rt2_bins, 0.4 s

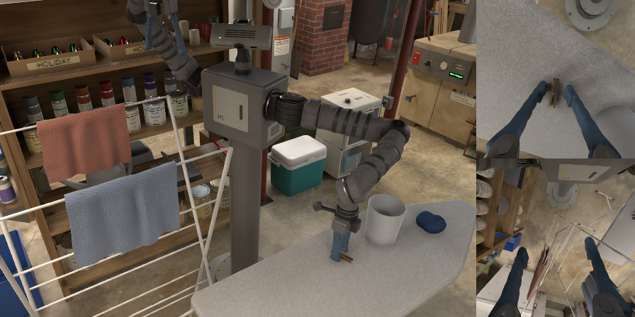R 327 -94 1451, 0 0 -100, -21 98 0, 124. L 273 592 895, 0 0 -100, -100 1 0, 40. Camera 1201 898 1832, -67 -52 -53, -62 79 0

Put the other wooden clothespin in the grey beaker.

0 128 128 128 128 128 128 0 128 128 128 128 128 128 255
